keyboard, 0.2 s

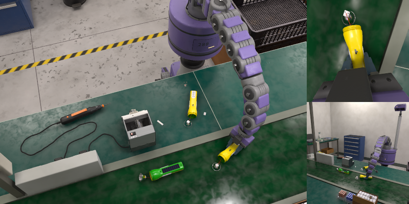R 366 1363 587, -24 95 -21, -66 0 75, 37. Base. Camera 1385, -1 85 53, 100 1 0

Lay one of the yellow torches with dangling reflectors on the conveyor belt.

> x36
